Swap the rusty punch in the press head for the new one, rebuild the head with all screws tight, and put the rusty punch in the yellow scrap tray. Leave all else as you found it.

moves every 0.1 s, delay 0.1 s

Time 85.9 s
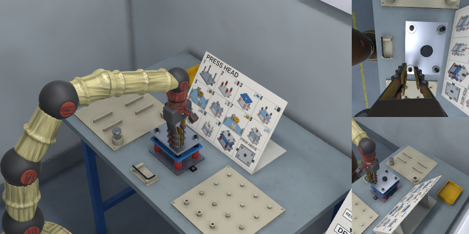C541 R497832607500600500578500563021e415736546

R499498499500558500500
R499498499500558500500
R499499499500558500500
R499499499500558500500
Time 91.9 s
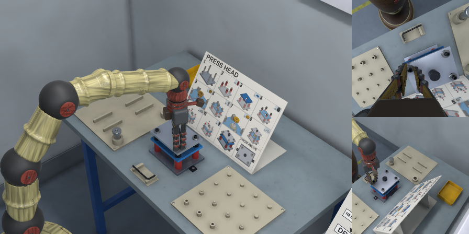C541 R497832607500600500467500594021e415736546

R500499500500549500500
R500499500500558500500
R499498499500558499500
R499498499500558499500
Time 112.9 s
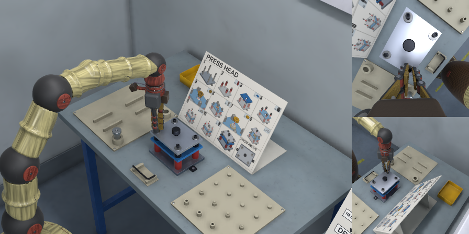C541 R477833629500600500487500401010e409737554

R501499499500442500500
R500499499500442500500
R500499499500442500500
R500499499500442500500
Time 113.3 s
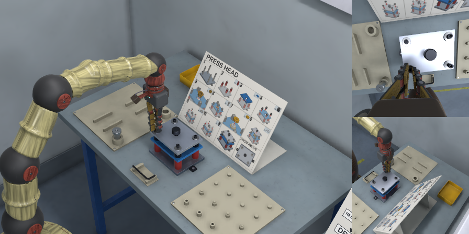C541 R477833629500600500567500426010e409736554

R500499499500442500500
R500499499500442500500
R500499499500442500500
R500499499499442500500
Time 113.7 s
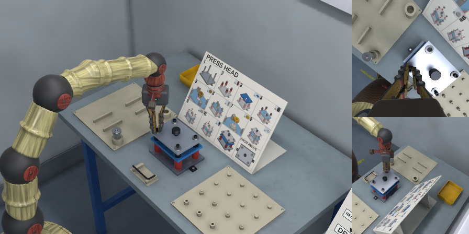C541 R478833630500600500600500504010e409736554

R500499499499442500500
R499499499500443500500
R499499499500443500500
R499499499500442501500
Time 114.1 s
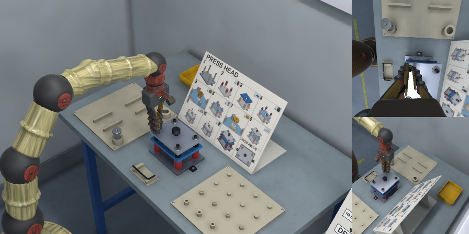C541 R478833630500600500562500579010e409737554

R499499499500442501500
R499499498500442500500
R499499498500446500511
R500499498500465500500
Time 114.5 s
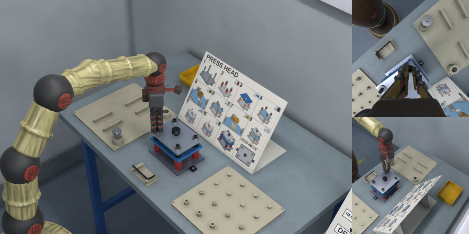C541 R477833630500600500479500598010e409737554

R500499498500486500500
hold
hold
R500499499501500500500
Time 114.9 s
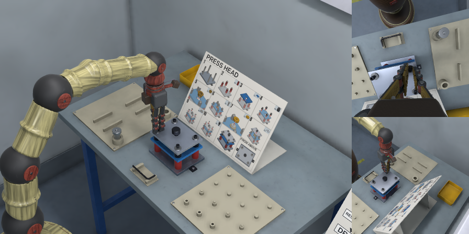C541 R477833630500600499449501586017e409737554

hold
R500497499500500500500
hold
hold
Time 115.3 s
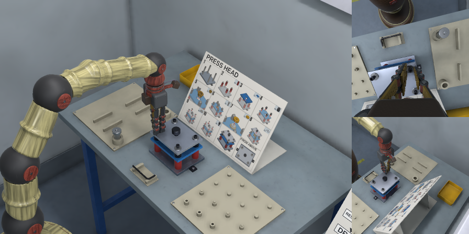C541 R477833630500600500449500586021e409737554

hold
hold
hold
R499499499500524500500
R499499499500548500500
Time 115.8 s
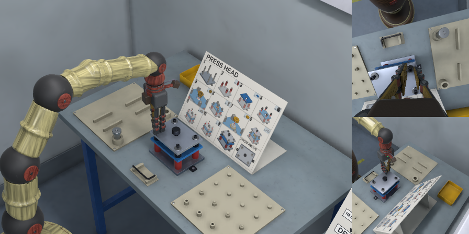C541 R477833630500600500453500588021e409737554

R500499499500557500500
R501498498500558500500
R500498498500559499500
R500498499500558499500
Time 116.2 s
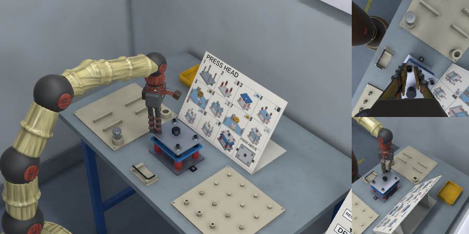C541 R478833630500600500536500593021e410737554

R500499499500558500500
R500499499500558500500
R500499498500558500500
R500498498500558500500
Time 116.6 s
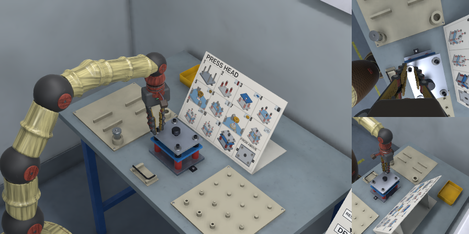C541 R478833630500600500595500533021e410737554

R500498498500558500500
R500498499500558500500
R499499499500558499500
R499499499500558499500
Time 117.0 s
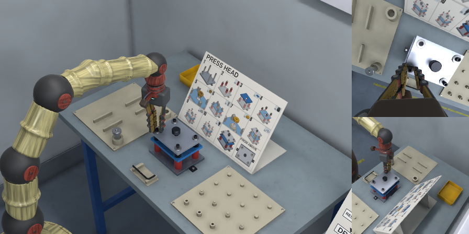C541 R478833629500600500586500448021e410737554

R499498498500558500500
R500498498500558500500
R500498499500558500500
R499499499500558500500
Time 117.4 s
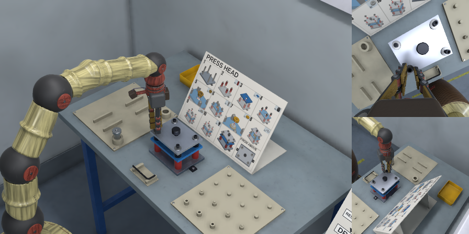C541 R477833629500600500516500401021e409736554

R499498499500558500500
R499498499500558500500
R500498499500558499500
R500499499500558499500
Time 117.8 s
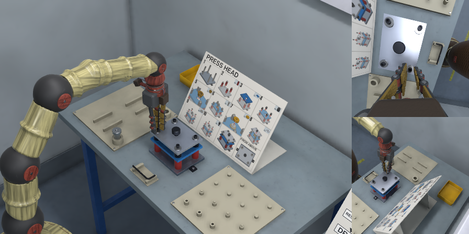C541 R477833629500600500434500425021e409737554

R499499499500558500500
R499499499501558500487
R500498499500558499500
R500498499500554499500
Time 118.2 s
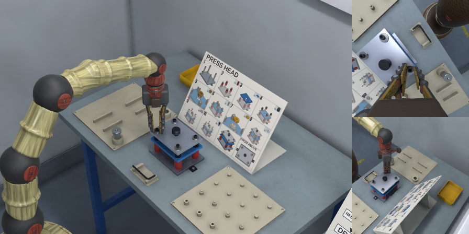C541 R477833629500600500400500502021e409737554

R500498500500534500500
hold
R500499499500502500500
hold
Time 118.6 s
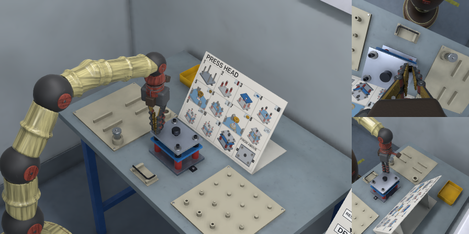C541 R477833630500600500409500542011e409737554

hold
R500499499500500500496
R500499499500500500504
hold
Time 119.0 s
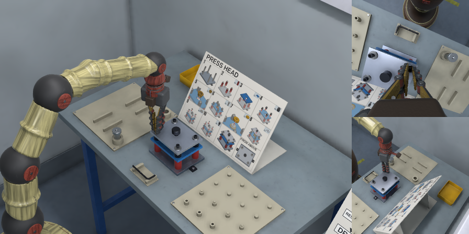C541 R477833630500600499409500542010e409737554

hold
R500499498501475500500
R500499498501451500504
R500499498500443500500
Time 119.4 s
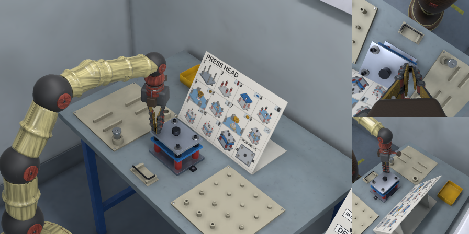C541 R477833630500600500402500518009e409737554

R500499498500443500500
R500499499500442500500
R500499499500442500500
R500499499500442500500
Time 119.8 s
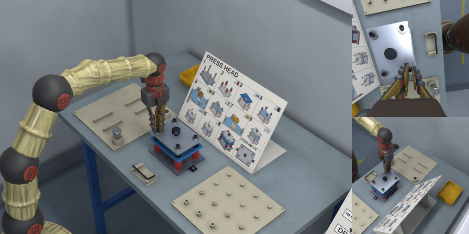C541 R477833629500600500422500437009e409736554

R500499499500442501500
R500499499500442501500
R500499499500442500500
R500499499500442500500
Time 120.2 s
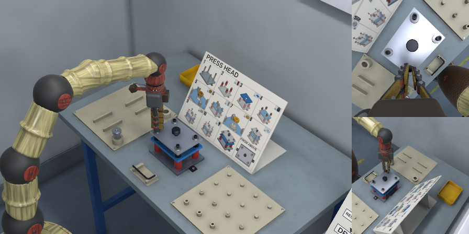C541 R477833629500600500498500400009e409737554

R500499499500442500500
R500499499500442500500
R500499499500442500500
R500499499500442501500
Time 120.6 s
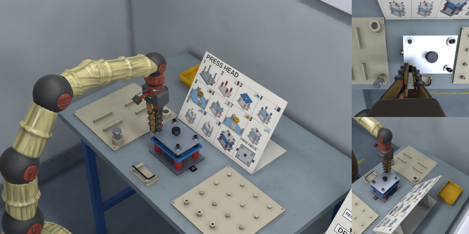C541 R478833629500600500575500434009e409736554

R500499499500442501500
R499499499500442500500
R499499499500442500500
R499499499500442500500
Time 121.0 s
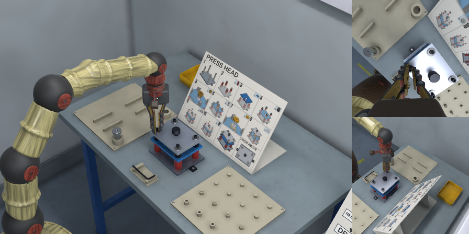C541 R478833630500600500599500516009e410737554

R499499499500443500500
R499499499500443500500
R499499499500442500500
R499499498500442501500
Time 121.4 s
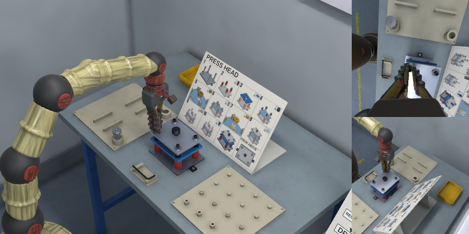C541 R477833630500600500552500585009e409737554

R499499498500442501500
R499499498500442500500
R499499498500446500512
R500499498500465500500
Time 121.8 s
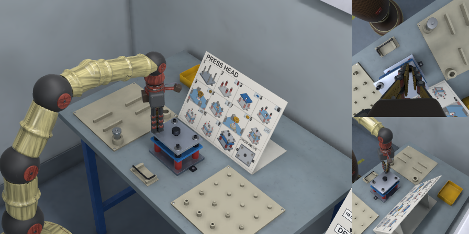C541 R477833630500600500469500595009e409736554

R500499498500486500500
hold
hold
R500498500500500500500
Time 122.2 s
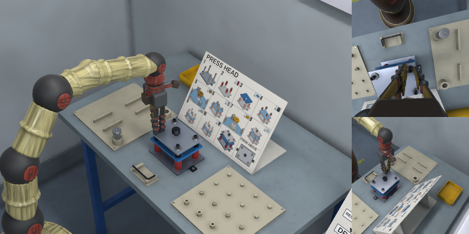C541 R477833630500600500449500586021e409736554

hold
hold
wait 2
R500498498501524500500
R500498498501548500500
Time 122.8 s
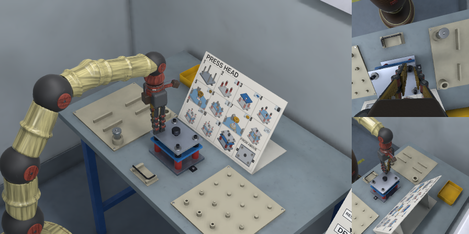C541 R477833630500600500449501586021e409737554

R500498499500558500500
R500499499500558500500
R500499499500558500500
R500499498500558500500
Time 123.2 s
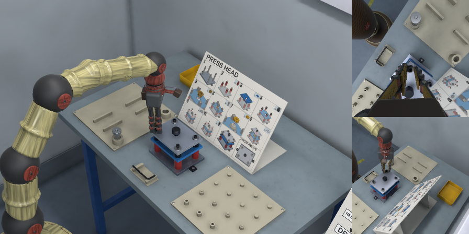C541 R477833630500600500525500597021e409736554

R500498499500558500500
R500498499500558500500
R500498499500558500500
R500499498500558500500
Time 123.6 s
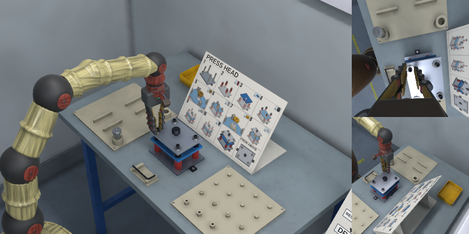C541 R477833630500600500590500543021e409736554

R500499498500558500500
R500498498500558500500
R500498499500558500500
R499498499500558500500
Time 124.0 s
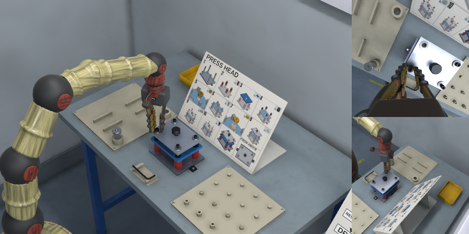C541 R478833629500600500591500459021e409736554

R499499498500558500500
R499499498500558500500
R500499499500558500500
R500498499500558500500
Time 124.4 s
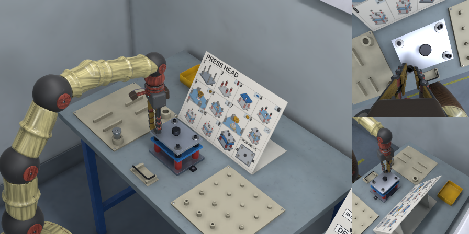C541 R477833629500600500527500404021e409736554

R499498499500558500500
R499498499500558500500
R499498499500558500500
R500499499500559500500
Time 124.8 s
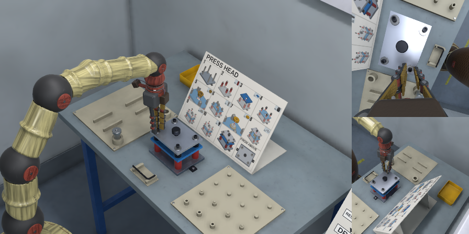C541 R477833629500600500443500418021e409736554

R500499499500559499500
R499499499500558499487
R499498499500557500500
R500498499500554500500
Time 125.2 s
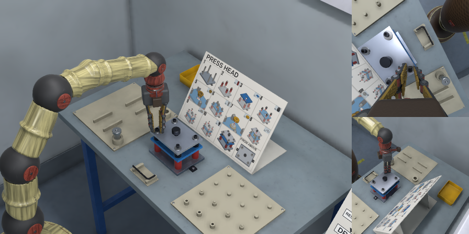C541 R477833629500600500400500491021e409736554

R500498499500534500500
R500499499500512500500
hold
R500499499500500500496
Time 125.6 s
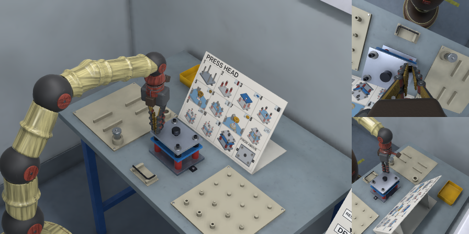C541 R477833630500600500409500542011e409736554

hold
R500498499500500500496
R500498499500500500504
hold
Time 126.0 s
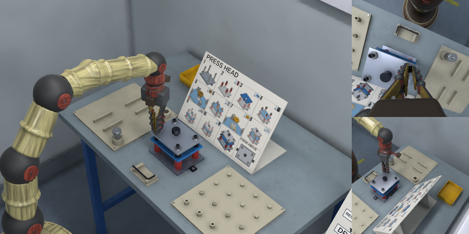C541 R477833630500600500409500542010e409737554

hold
R500498499501475500500
R500498499501451500500
R500498499501443500500
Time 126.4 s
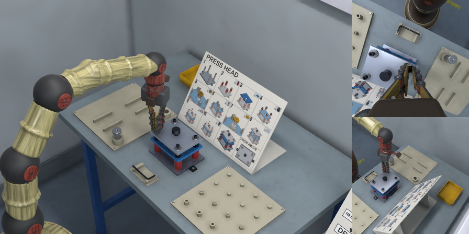C541 R477833630500600500404500528010e409737554

R500498499500443500500
R500498499500442500500
R500498499500442500500
R500498498501442500500
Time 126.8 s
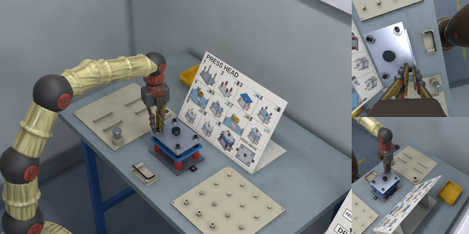C541 R477833629500600499416500446010e409736554

R500498498501442501500
R500498499500442501500
R500498499500442500500
R500498499500442500500
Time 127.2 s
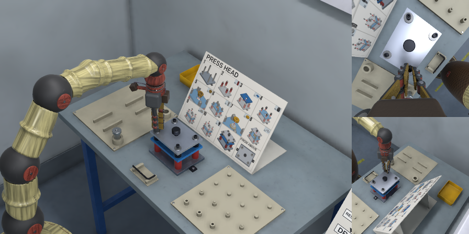C541 R477833629500600500488500401010e409736554

R500499499500442500500
R500499499500442500500
R500499499500442500500
R500499499500442500500
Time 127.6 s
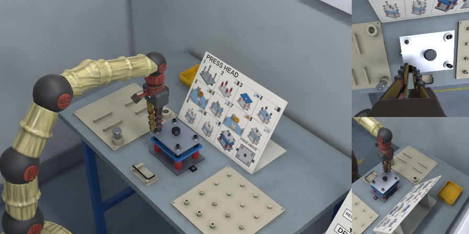C541 R478833629500600500568500427010e409736554

R500498498500442500500
R500498498500442500500
R499499498500442500500
R499499499500442500500
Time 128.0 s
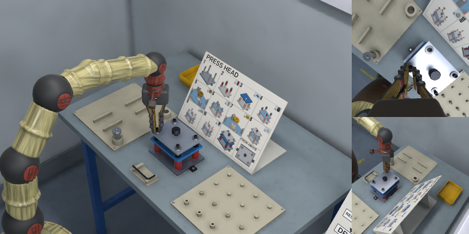C541 R478833630500600500600500505010e409736554

R499499499499442500500
R500499498499442500500
R500499498500443500500
R500499498500443501500
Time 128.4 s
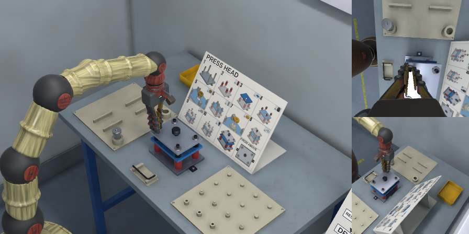C541 R477833630500600500561500580010e409736554

R500499498500442500500
R499499498500442500500
R500499498500446500511
R500499498500465500500
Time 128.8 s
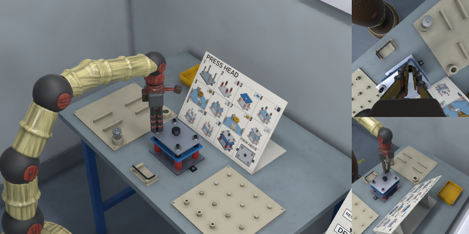C541 R477833630500600500479500598010e409736554

R500499498500486500500
hold
R500499498500500500500
hold
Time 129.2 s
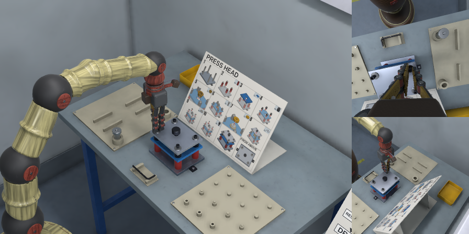C541 R477832630500600500449500586013e409736554

hold
hold
hold
hold
R500498499500524500500
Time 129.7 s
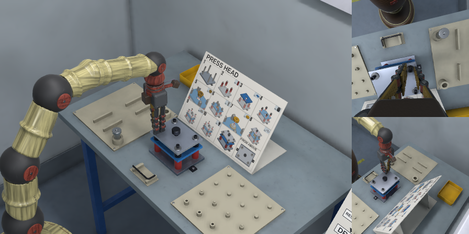C541 R477833630500600500449500586021e409736554

R500498500500548500500
R500498499500557500500
R500499499500558500500
R500498498500558500500
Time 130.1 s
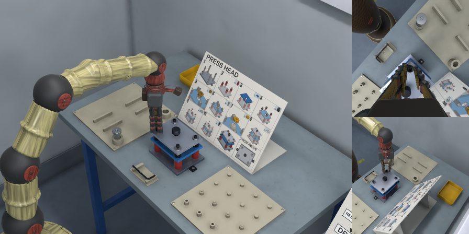C541 R477832630500600500514500599021e409737554

R500498499500558500500
R500498499500558499500
R500499498500558499500
R500499498500558500500
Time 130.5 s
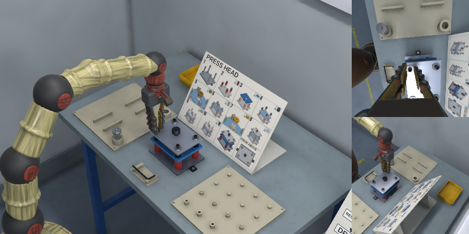C541 R478832630500600500585500553021e409736554

R500499498500558500500
R500498499500558500500
R499498499500559500500
R499498499500559500500
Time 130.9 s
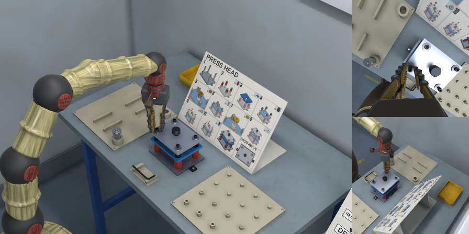C541 R478832630500600500595500469021e409736554

R499499498500558500500
R500499498500558500500
R500498498500558500500
R500498499500558500500
